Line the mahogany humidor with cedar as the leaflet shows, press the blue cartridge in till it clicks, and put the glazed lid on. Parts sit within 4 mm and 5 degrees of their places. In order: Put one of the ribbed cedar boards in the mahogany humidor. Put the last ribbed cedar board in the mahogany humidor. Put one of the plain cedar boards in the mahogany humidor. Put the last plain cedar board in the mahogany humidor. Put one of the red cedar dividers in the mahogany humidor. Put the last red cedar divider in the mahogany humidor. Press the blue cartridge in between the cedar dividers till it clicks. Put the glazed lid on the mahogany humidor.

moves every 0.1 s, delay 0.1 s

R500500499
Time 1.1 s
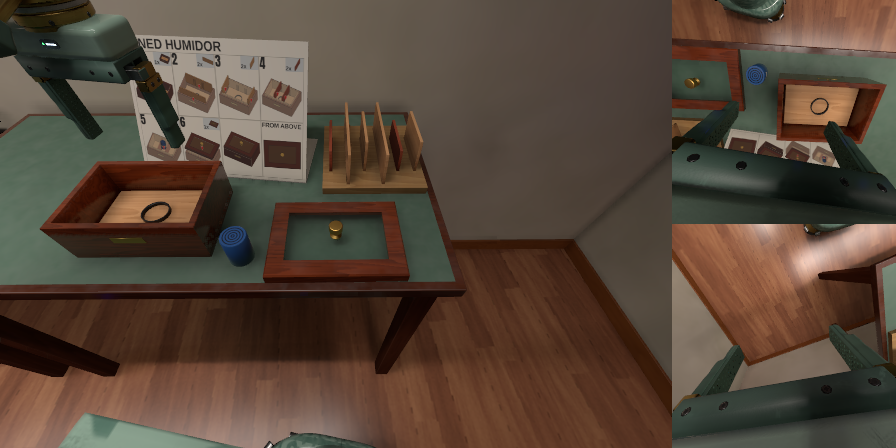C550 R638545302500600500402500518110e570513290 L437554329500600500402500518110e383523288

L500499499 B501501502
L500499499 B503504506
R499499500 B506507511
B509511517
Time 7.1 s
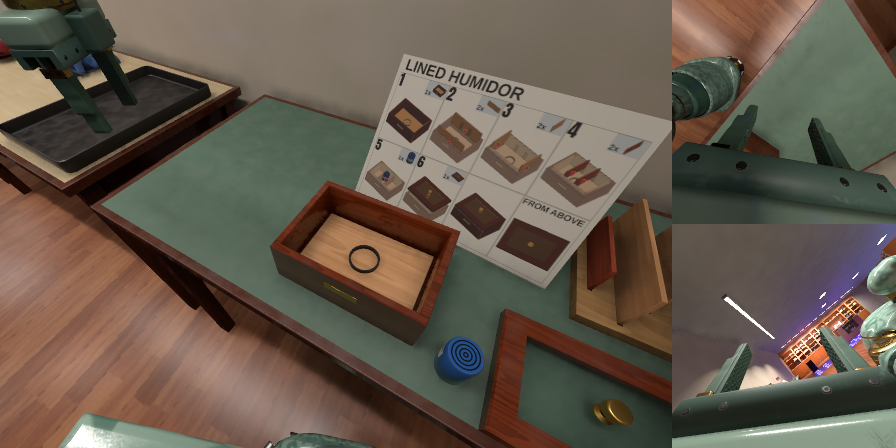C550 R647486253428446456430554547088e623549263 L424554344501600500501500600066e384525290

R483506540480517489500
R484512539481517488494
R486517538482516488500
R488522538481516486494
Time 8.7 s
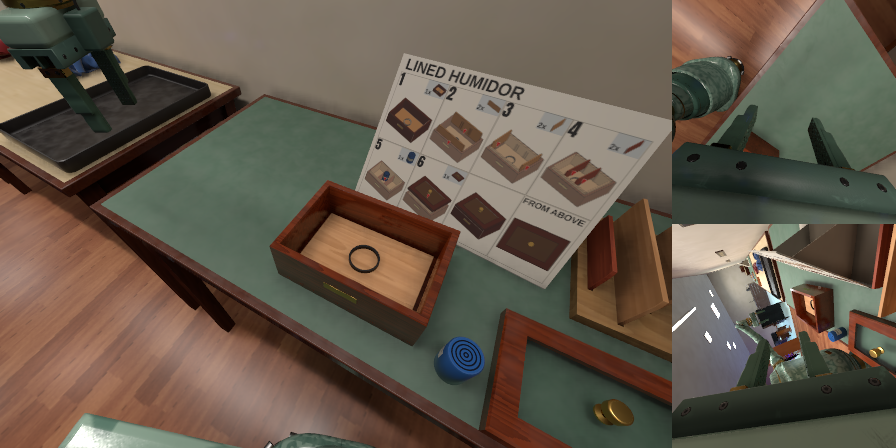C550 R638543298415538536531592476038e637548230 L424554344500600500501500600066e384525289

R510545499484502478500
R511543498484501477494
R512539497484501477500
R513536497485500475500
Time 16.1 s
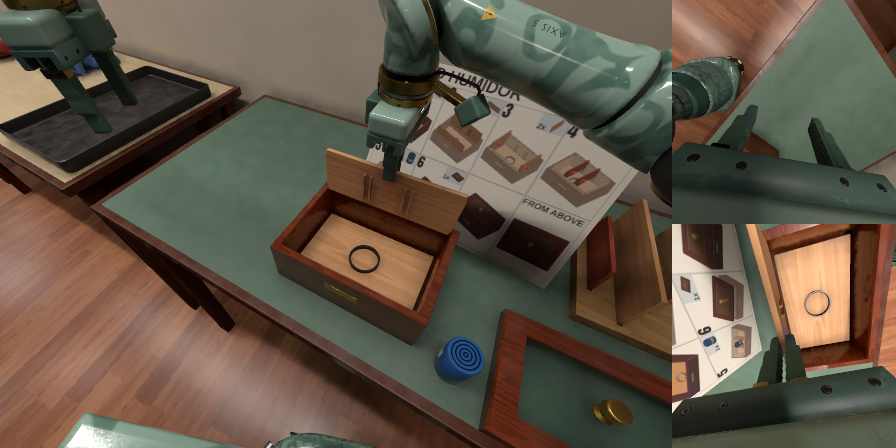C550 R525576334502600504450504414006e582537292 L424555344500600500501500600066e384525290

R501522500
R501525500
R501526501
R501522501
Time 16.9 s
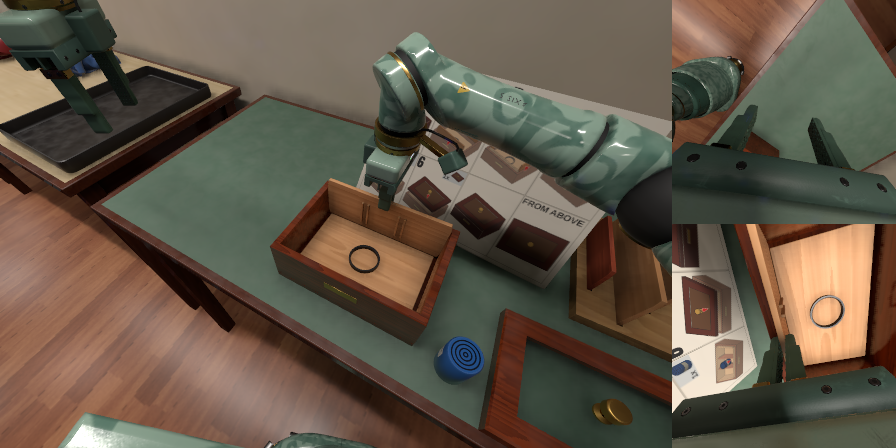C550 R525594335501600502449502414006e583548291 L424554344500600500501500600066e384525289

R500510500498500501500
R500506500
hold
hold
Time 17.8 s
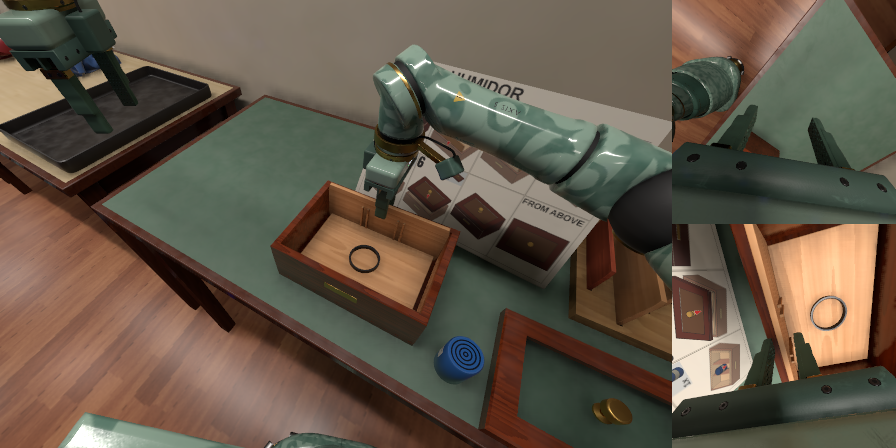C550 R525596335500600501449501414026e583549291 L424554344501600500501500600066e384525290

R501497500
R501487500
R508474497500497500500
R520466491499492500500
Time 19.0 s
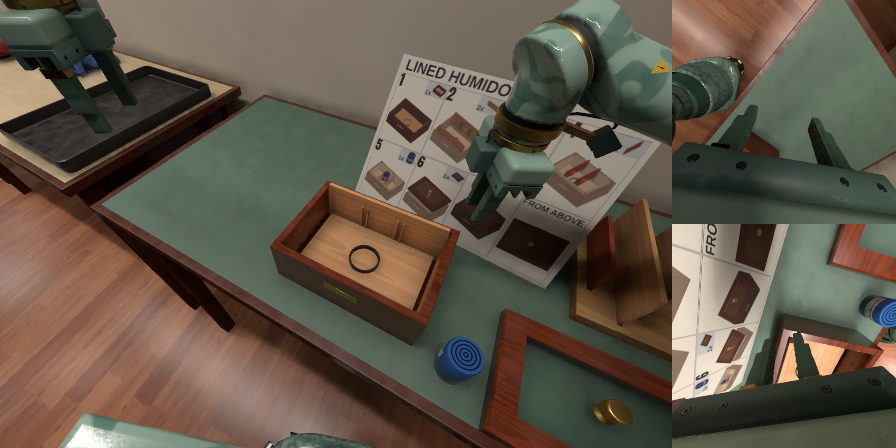C550 R562582319499600500501500400024e616539272 L424554344501600500501500600066e384525289

R549500478500481499503
R548500478499480499500
R547500479499480500494
R547500479499480500500
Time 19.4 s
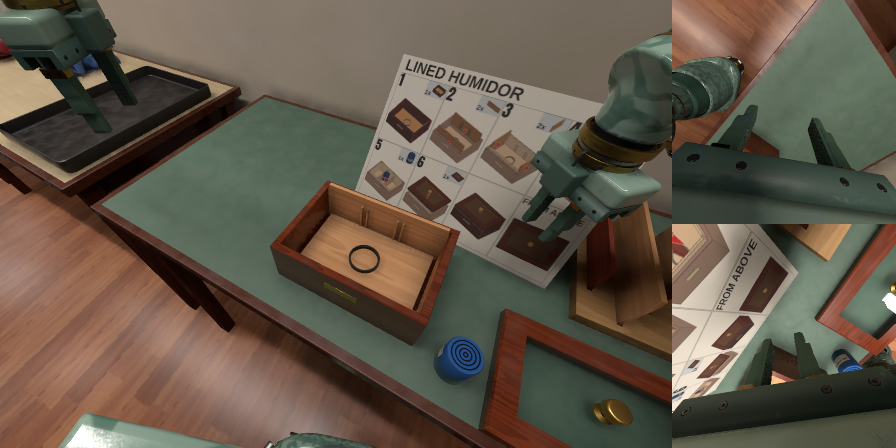C550 R583582310500600501529501404022e629537255 L424554344501600500501500600066e384525290

R547499481499481499500
R547499484500481499500
R546500489500481500500
R545500494500481500500
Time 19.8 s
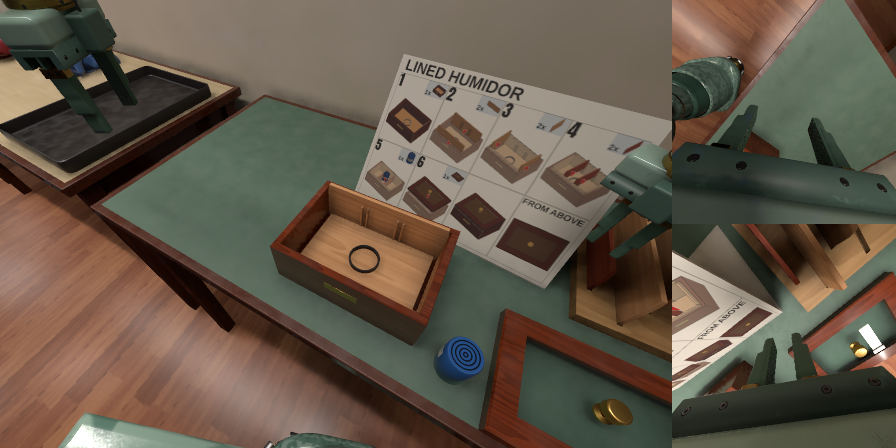C550 R602582303500600500555501417021e636536239 L424554344501600500501500600066e384525290

R545499502500481499505
R545499510500481499500
R544500518500481499500
R542501525500480499500
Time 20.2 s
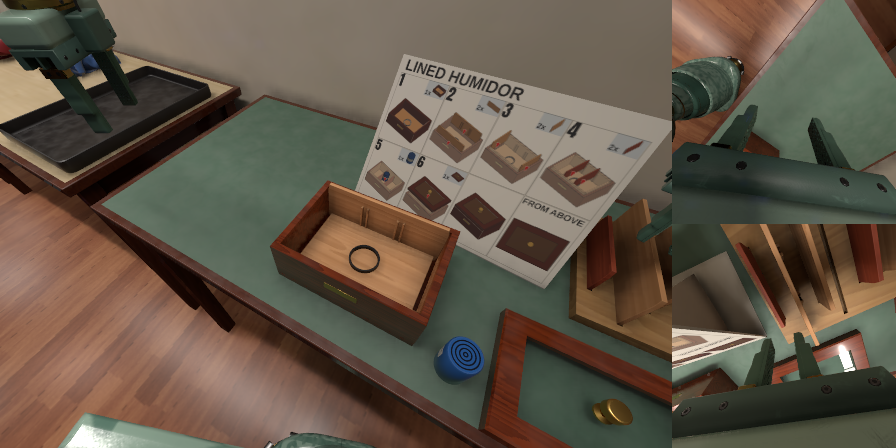C550 R622582307499600500576501435026e636535236 L424554344501600500501500600066e384525290

R534505523500484499500
R521513515500490499500
R510514508500495499500
R503508503
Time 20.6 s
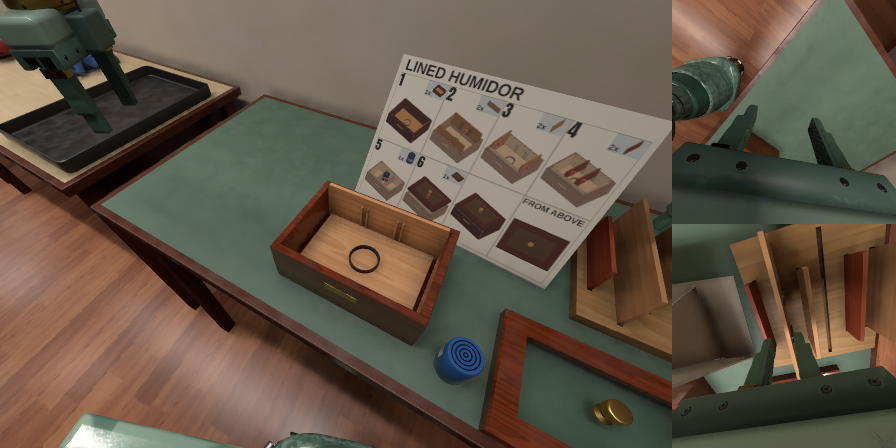C550 R632587313500600499586500449026e635536241 L424554344500600500501500600066e384525290

hold
R500499500501500500500
hold
R500500500
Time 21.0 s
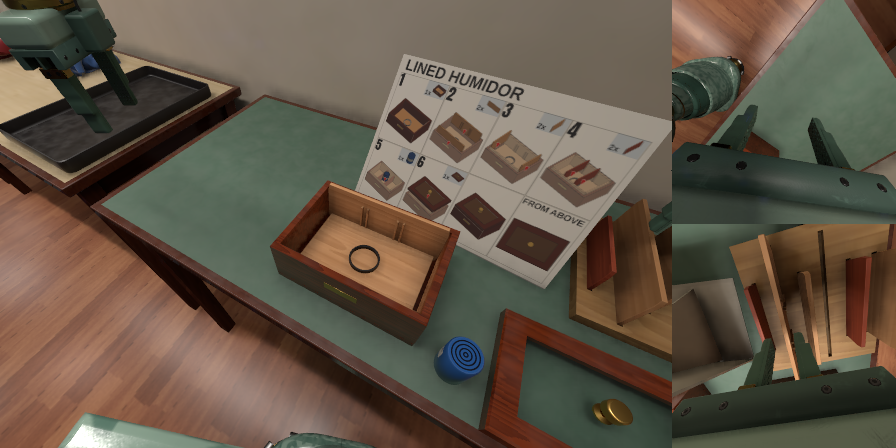C550 R632587314500600500586500449026e635536241 L424554344500600500501500600066e384525290

R500505499
R500514498
R501520498
R501521499
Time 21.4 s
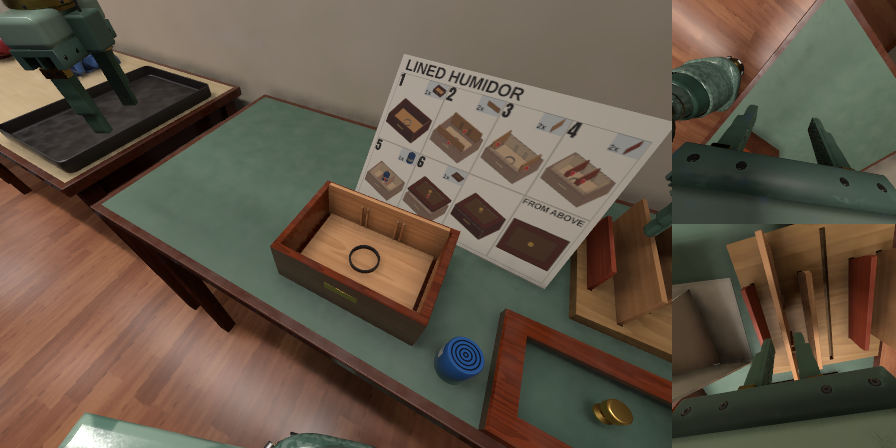C550 R633592313500600500586500449026e635538241 L424554344500600500501500600066e384525290

R500516499
hold
hold
hold
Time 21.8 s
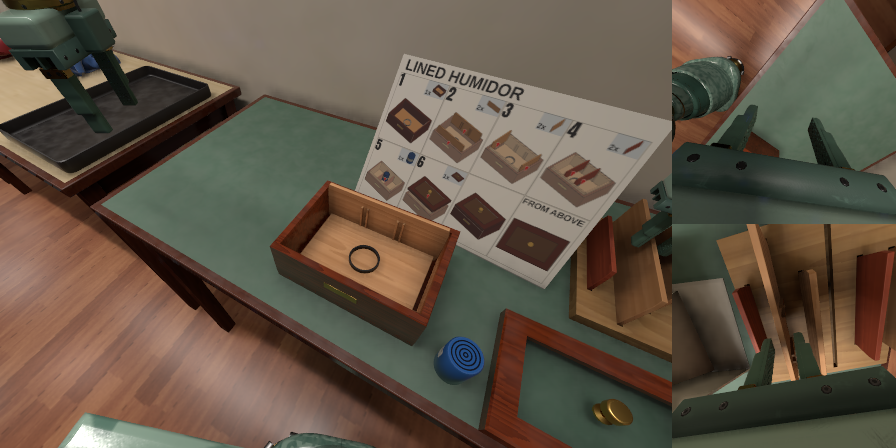C550 R633596313500600500586500449026e635539241 L424554344500600500501500600066e384525290

R500500500500500500474
hold
hold
hold
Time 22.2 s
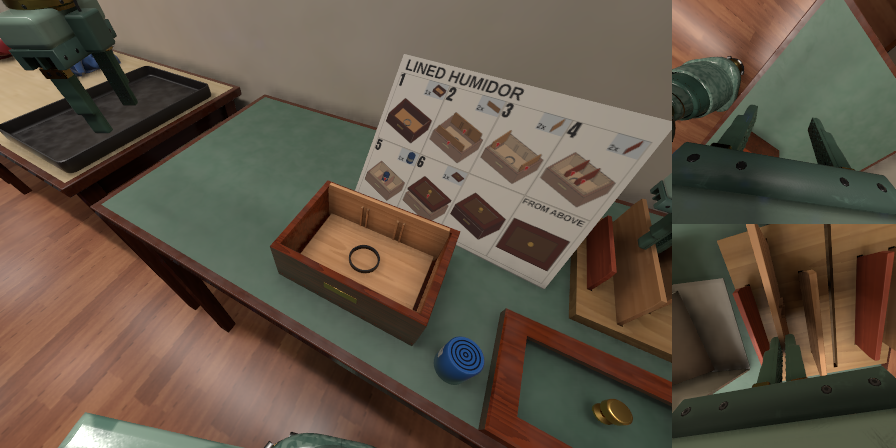C550 R633597313500600500586500449006e635540241 L424554344500600500501500600066e384525290

R500494499
R500484499
R500469499
R500455499
R498448495
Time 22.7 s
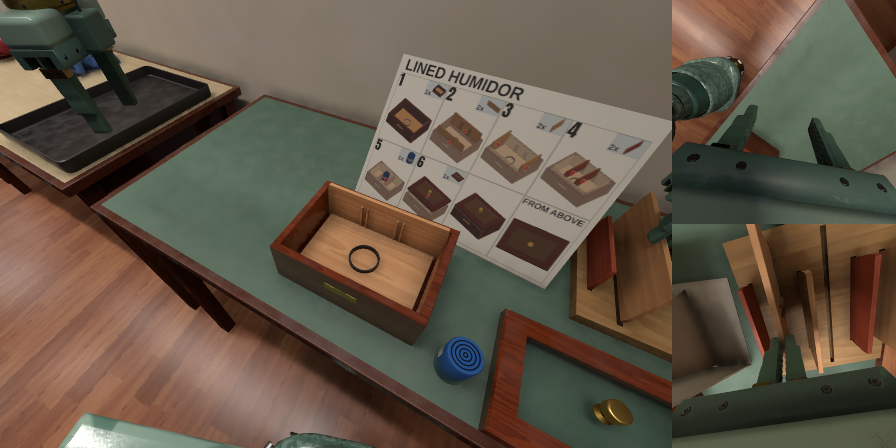C550 R633588313500600500586500449006e635535241 L424554344500600500501500600066e384525290

R495446489500499500500
R490454478500496500500
R485468465499494500500
R478482456499492500500
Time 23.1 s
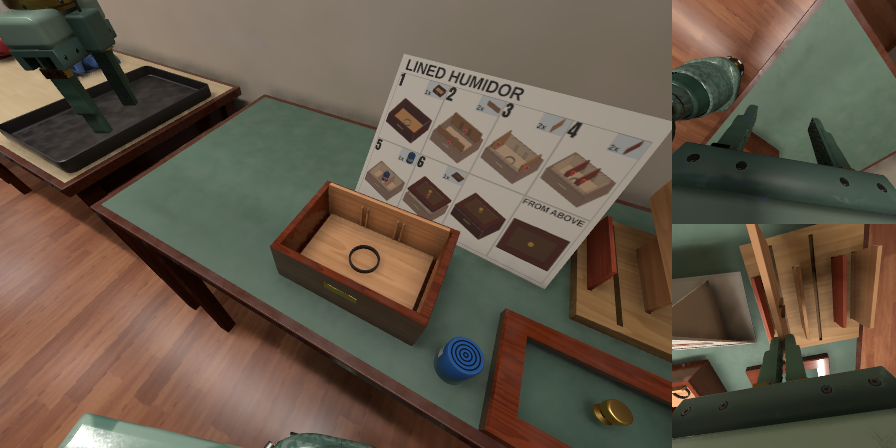C550 R630567306500600501588500453006e636529234 L424554344500600499501501600066e384525289

R473493453499491501500
R466498456499489501500
R459500461499486501500
R453501470499483501500
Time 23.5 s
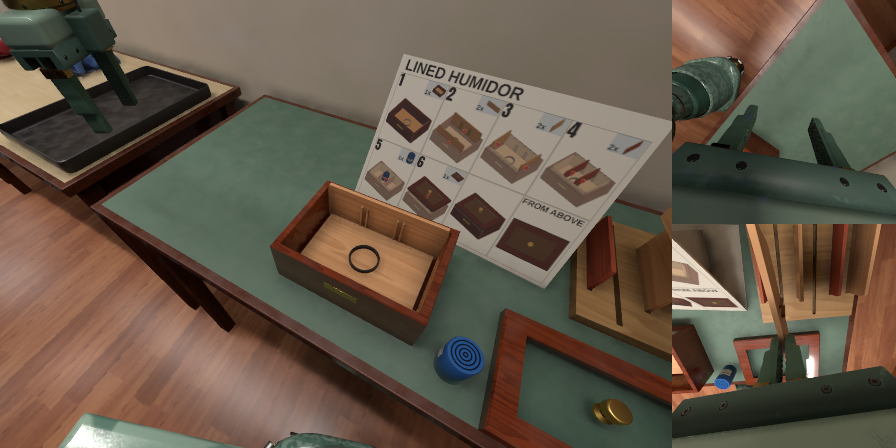C550 R617564288500600501594500466006e638532222 L424554344500600500501500600066e384525290

R448500480499482501500
R446500490500481501500
R446500498500481502500e494488527
R445499503499480502500e491486538
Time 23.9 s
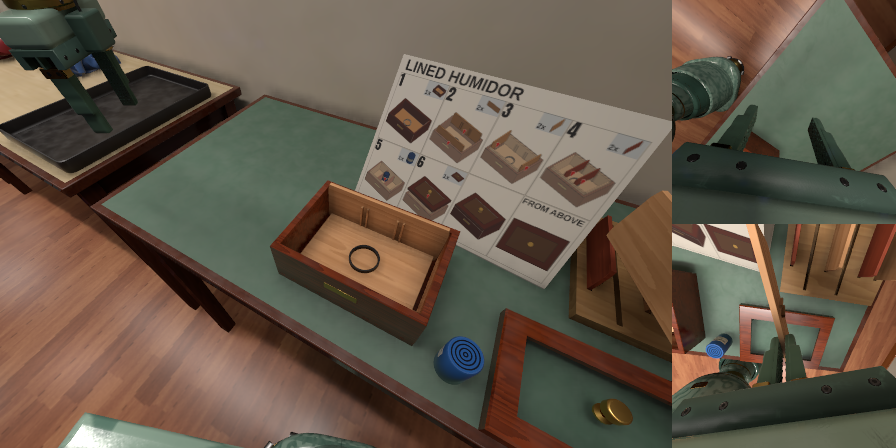C550 R595564282500600501600500492006e637529228 L424554344500600500501500600066e384525290

R445499507499480501500e487485545
R445500511500480501500
R446499514500481502500
R447500514500481502500
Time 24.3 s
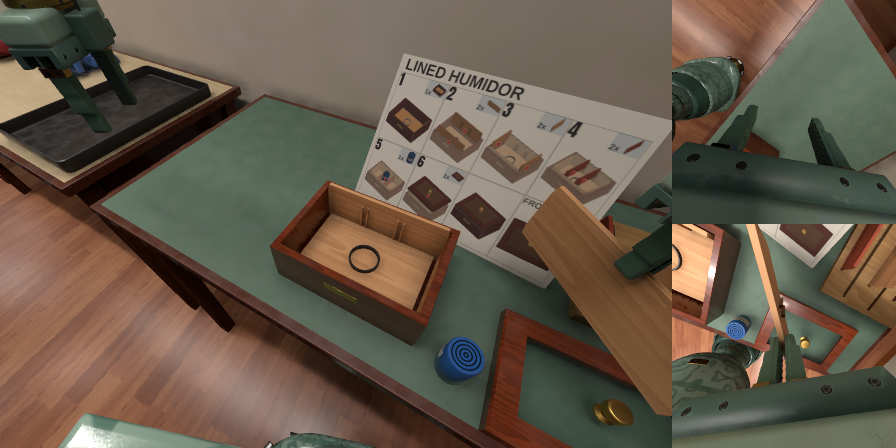C550 R575564285499600500599501517006e633524243 L424554344500600500501500600066e384525289

R447501513500481502500
R446501513500480502500
R445501513500480501500
R445500513500480501500
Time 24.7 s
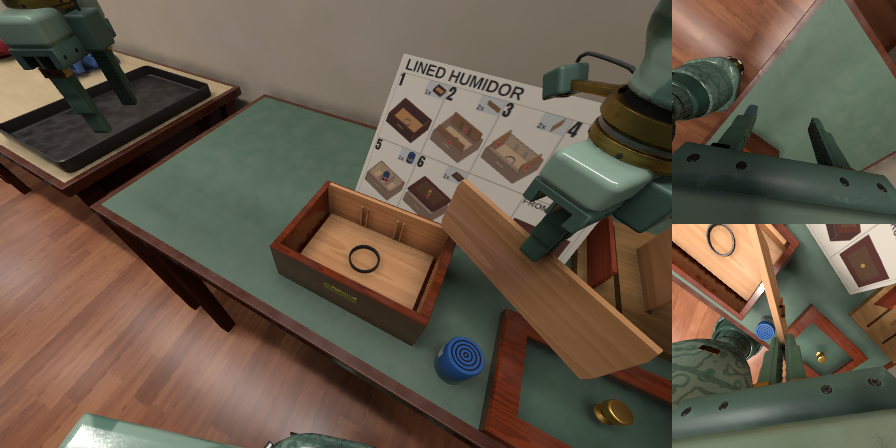C550 R553564291498600498590502544006e620521264 L424554344500600500501500600066e384525289

R445500513500481501500
R445500513500481502500
R445500513500480502500
R446500513500480501500
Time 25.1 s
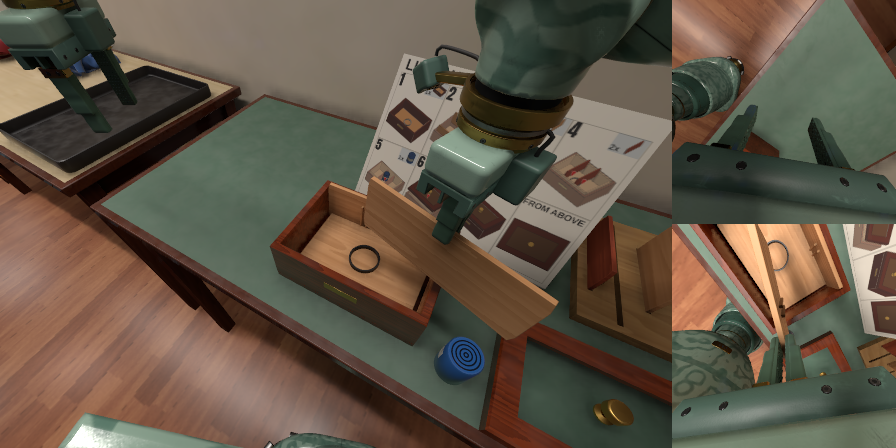C550 R528564298498600497571503570006e596517283 L424554344500600500501500600066e384525289

R447501512500482501500
R458507509500485501500
R474514505501490501500
R489514502
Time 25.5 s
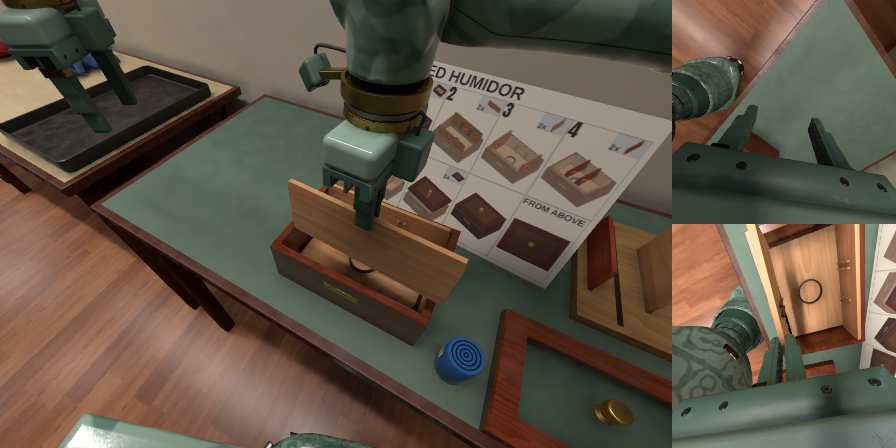C550 R509566303499600496552504585006e580517289 L424554344500600500501500600066e384525289

R496508500500499501500
hold
hold
hold
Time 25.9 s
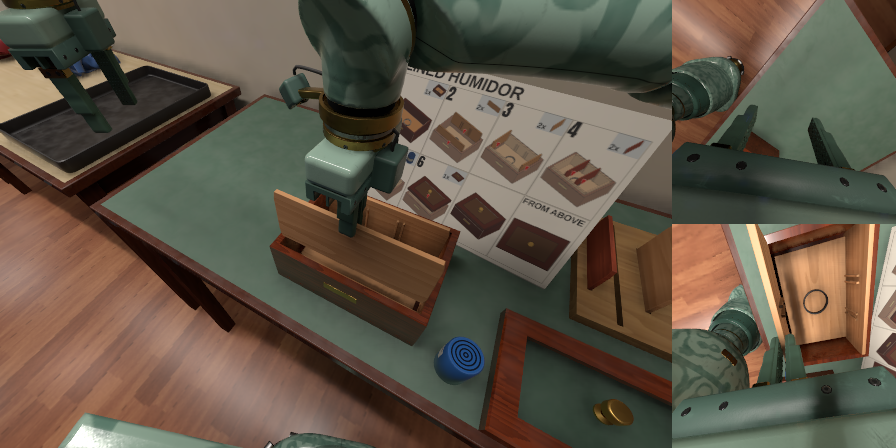C550 R507569303498600496551504586006e579519290 L424554344500600500501500600066e384525289

hold
R501502500
R501505500500500501500
R500510500
R500513500
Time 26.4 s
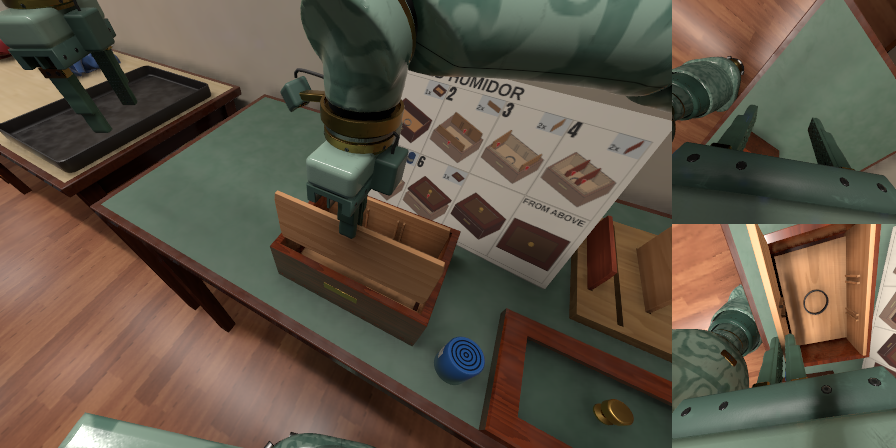C550 R507571303497600496551505586006e579520290 L424554344501600500501500600066e384525289

R500516499
R500518499
R499525498
R499530497
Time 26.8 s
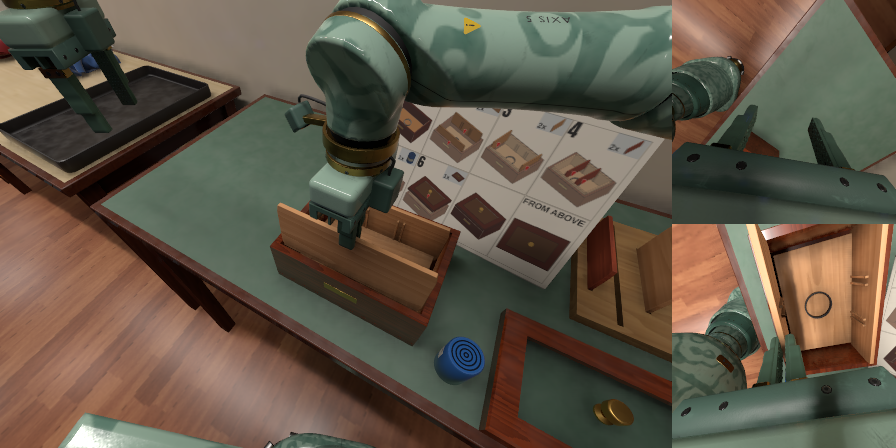C550 R507579303497600496551505586006e580526291 L424554344500600500501500600066e384525289

R499528497
R499523498
R499517499
R500516499501500500500
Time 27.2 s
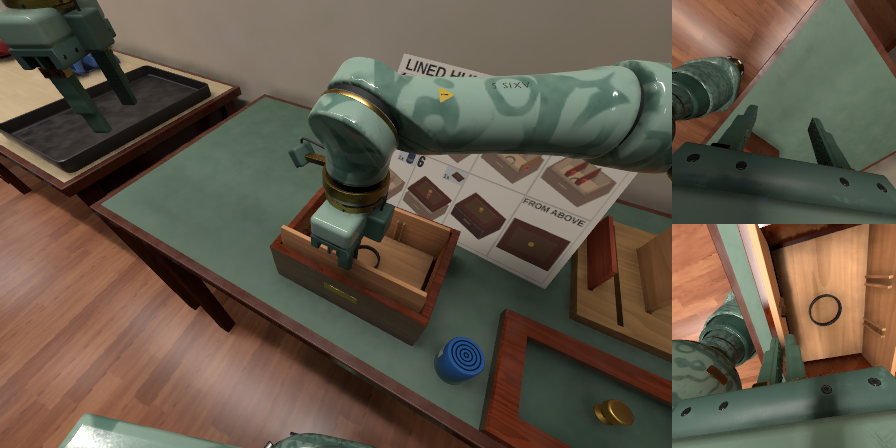C550 R507590302497600496551504586006e579532292 L424554344500600500501500600066e384525289

R500513499502500499500
R499511499
R499506499501500499500
hold
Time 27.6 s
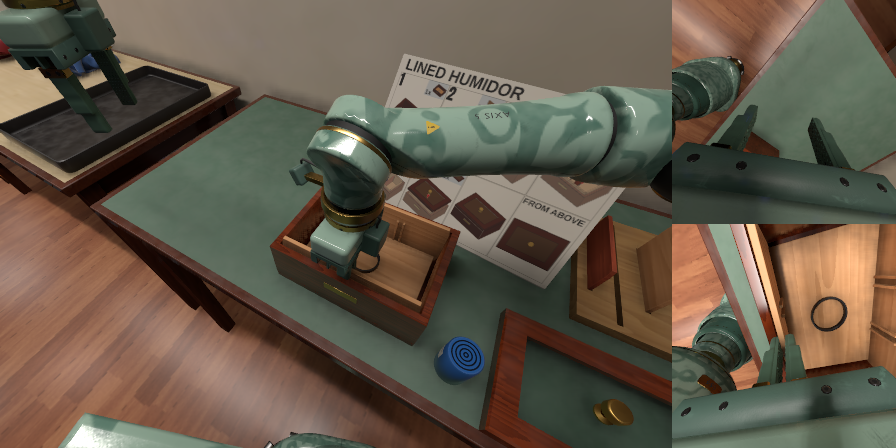C550 R506595302499600498551502586006e578534293 L424554344500600500501500600066e384525290

hold
hold
R500504500500500500520
hold
R500503499
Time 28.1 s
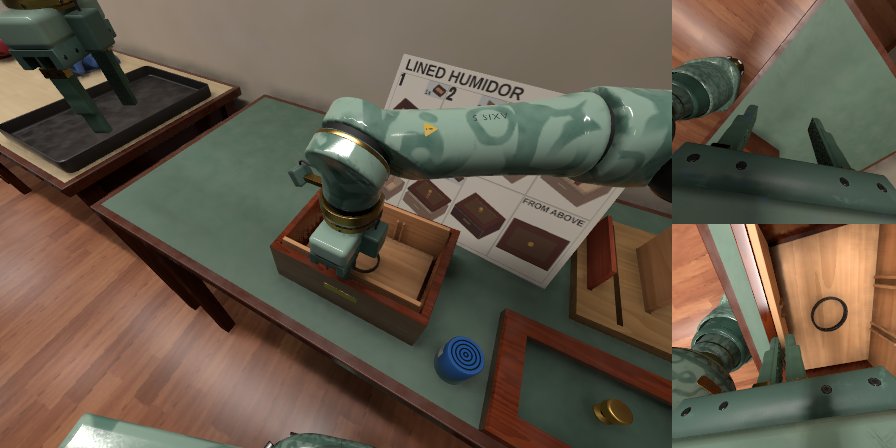C550 R506595303499600499551501586026e578534293 L424554344500600500501500600066e384525290

hold
R500497499
R500486499
R508474499501503499500
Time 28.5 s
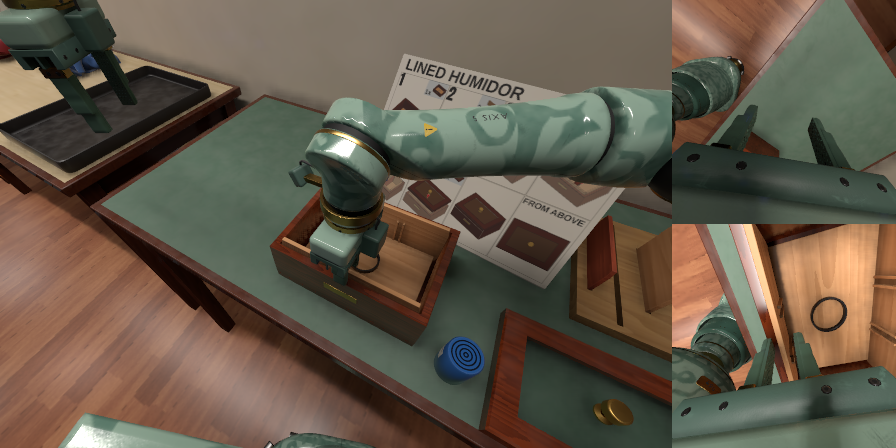C550 R506594302499600499551502586026e578532293 L424554344500600500501500600066e384525289

R523466499501508499500
R537471499501513500500
R548484499500517500500e545496483
R552496499500519499500e545504481
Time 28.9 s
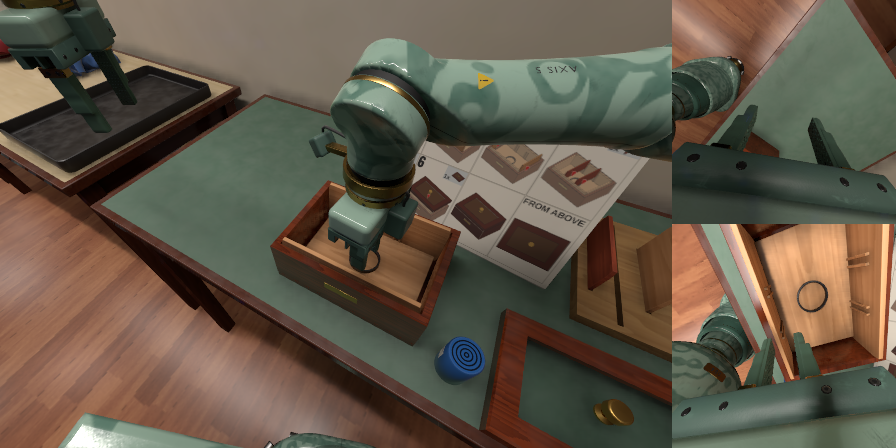C550 R517583302499600500562500578026e592526288 L424554344501600500501500600066e384525290

R553500499500520499500
R552500498499520499500
R553500499499520500500
R554500499500520500500
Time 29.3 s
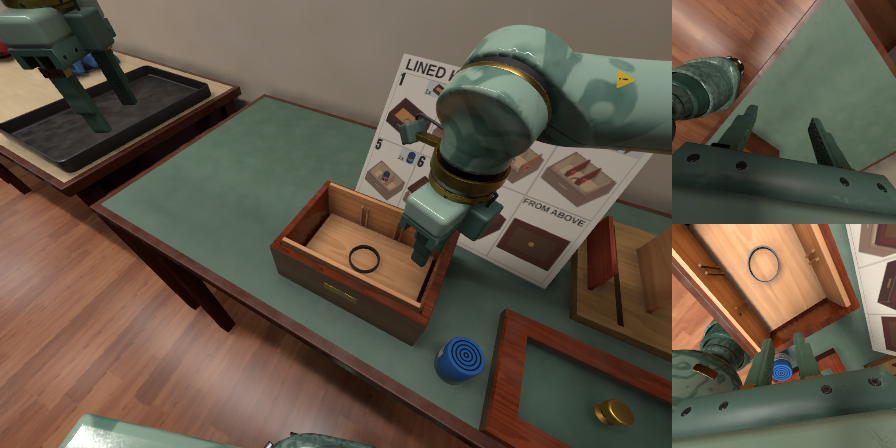C550 R540582301500600500582500557026e611528276 L424554344501600500501500600066e384525289

R554501499500519499500
R554500499500520499503
R552500498499520499500
R552499498499520499495
